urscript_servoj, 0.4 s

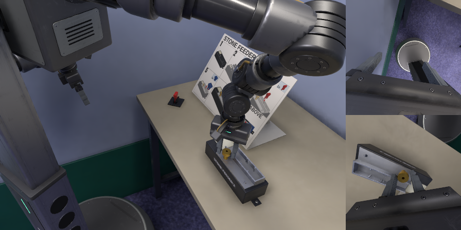R joints 62 69 -116 111 -42 -26 -67, 291 -454 95, 0 0 -100, -17 99 0, 36. L joints -31 -2 -9 134 -48 -93 29, 211 140 126, 18 -8 -98, -43 -90 0, 110. Torso joints 945. Base. Camera -291 -666 739, 62 46 -64, 59 -81 0
servoj([1.0821, 1.2100, -2.0285, 1.9393, -0.7301, -0.4559, -1.1718]) # right
rq_move(172) # right
servoj([-0.5497, -0.0290, -0.1552, 2.3362, -0.8440, -1.6274, 0.4983]) # left
rq_move(0) # left
set_torso([0.945])
set_base([0.000, 0.000, 0.0000])

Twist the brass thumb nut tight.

servoj([1.1464, 1.1974, -2.1247, 1.9406, -0.6877, -0.4509, -2.1621]) # right
